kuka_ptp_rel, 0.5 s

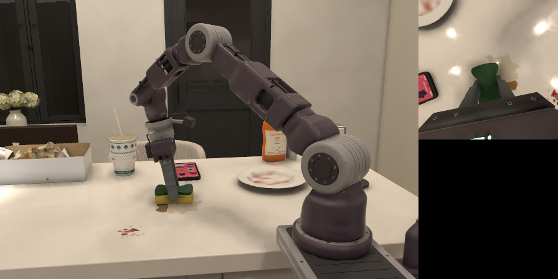R joints -40 51 6 75 -11 64 -35, 491 259 24, -6 -18 -98, -99 9 4, 43. Camera -470 261 383, 97 -10 -23, -10 -99 -1

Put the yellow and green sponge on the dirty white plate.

PTP_REL {A1 -5.57, A2 -5.42, A3 -0.90, A4 12.49, A5 1.48, A6 -6.80, A7 5.34}
GRIP(41.1)
